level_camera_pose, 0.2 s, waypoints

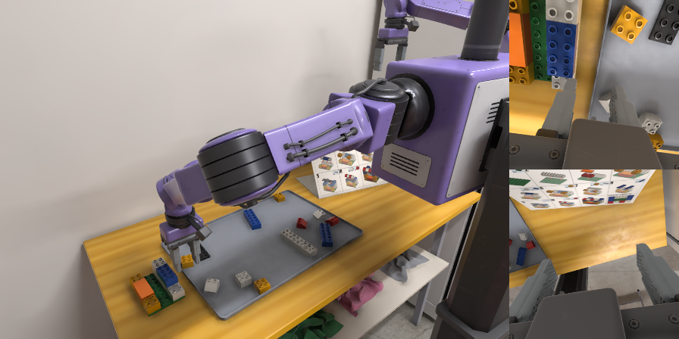R 470 165 1189, 0 100 0, 88 0 47, 94. L -182 560 643, 0 100 0, 81 0 59, 41. Base. Camera 640, -1 43 90, 100 2 0
R618541547500600500588500547094 L455640411500600500581500559041 B500500500

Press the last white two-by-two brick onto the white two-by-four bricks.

L485644411500600499586500551044 B501500500
